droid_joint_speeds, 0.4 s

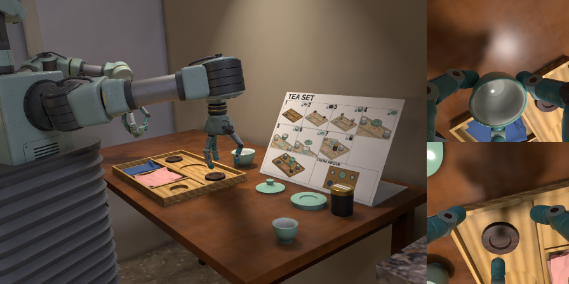R joints 106 64 -111 107 -115 97 81, 454 -374 90, 1 0 -100, -36 93 0, 78, tips 0 -47 147, 41 23 147, -41 24 147. L joints 105 23 -110 82 -103 83 9, 602 108 129, 16 -7 -99, 90 -40 17, 47, tips 0 30 146, 27 -16 146, -29 -16 146. Torso joints 305. Base. Camera -536 -987 442, 82 53 -24, 52 -85 -7

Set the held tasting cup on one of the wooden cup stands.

[0.19, 0.50, -0.08, 0.12, -0.16, 0.23, -0.46, 0.45, 0.000, 0.000, 0.000, 0.000, 0.000, 0.000, 0.000, 0.000, 0.000, -0.04, -0.20, 0.03, -0.13, 0.00, 0.01, 0.08, 0.77, 0.000, 0.000, 0.000, 0.000, 0.000, 0.000, 0.000, 0.000, 0.000, -0.001, 0.000, 0.000, 0.000]
